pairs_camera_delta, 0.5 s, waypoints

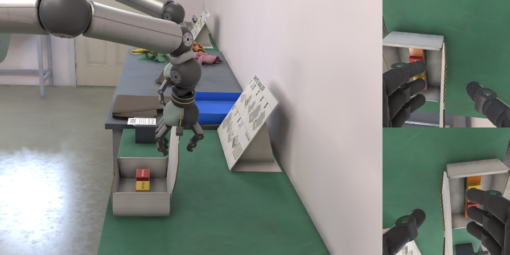R -37 49 1326, -11 78 62, -99 -6 -9, 49, tips 0 -34 145, 23 32 146, 0 32 146, -23 32 146. L -54 -74 1663, -7 100 4, 99 6 9, 48, tips 0 33 145, 23 -32 147, 0 -32 147, -23 -32 147. Base. Camera 758, 4 -94 -35

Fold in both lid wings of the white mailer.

R: position x=-4 y=+43 z=+33 rotation rx=+0.0 ry=+0.0 rz=+0.0 grip=-1 thumb thumb_x=+0 thumb_y=+0 thumb_z=+0 index index_x=+0 index_y=-1 index_z=+0 middle middle_x=+0 middle_y=+0 middle_z=+0 ring ring_x=+0 ring_y=-1 ring_z=+0 | L: position x=-4 y=+55 z=+1 rotation rx=+0.0 ry=-0.5 rz=+0.1 grip=-1 thumb thumb_x=+0 thumb_y=+0 thumb_z=+0 index index_x=+0 index_y=+0 index_z=+0 middle middle_x=+0 middle_y=+0 middle_z=+0 ring ring_x=+0 ring_y=+0 ring_z=+0 | base forward=+0 left=+0 turn_left=+0.0
